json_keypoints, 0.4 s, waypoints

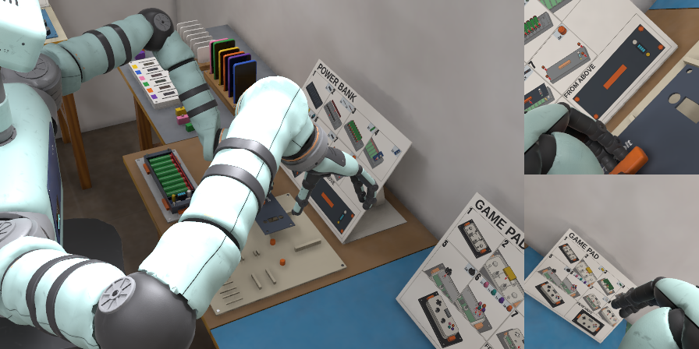R 478 -222 489, 0 0 -100, 100 0 0, 81, tips 13 -10 103, 18 89 104, 3 89 105. L 503 279 71, 1 0 -100, -98 -21 -1, 9, tips 13 -27 104, 20 -49 105, 5 -49 105. Base. Camera 218 -818 1064, 20 75 -63, 97 -24 2
{"right": {"points": [477.7, -222.6, 608.8, 427.6, -222.3, 488.7, 528.2, -222.3, 488.8], "thumb": [12.6, -10.3, 103.3], "index": [17.8, 89.0, 104.3], "middle": [3.4, 89.5, 105.3]}, "left": {"points": [502.4, 279.8, 190.5, 489.3, 276.3, 70.4, 517.6, 282.3, 70.6], "thumb": [12.6, -27.2, 103.9], "index": [19.8, -48.7, 105.2], "middle": [4.8, -48.8, 105.0]}, "base": [0.0, 0.0, 0.000]}

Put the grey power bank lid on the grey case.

{"right": {"points": [477.4, -222.3, 608.8, 427.4, -222.1, 488.7, 528.0, -222.1, 488.9]}, "left": {"points": [387.3, 385.0, 189.9, 377.7, 383.0, 69.9, 397.2, 387.2, 69.9], "thumb": [14.0, -42.4, 98.4], "index": [18.2, -40.9, 102.2], "middle": [4.9, -41.8, 102.0]}, "base": [-0.1, 0.0, 0.000]}
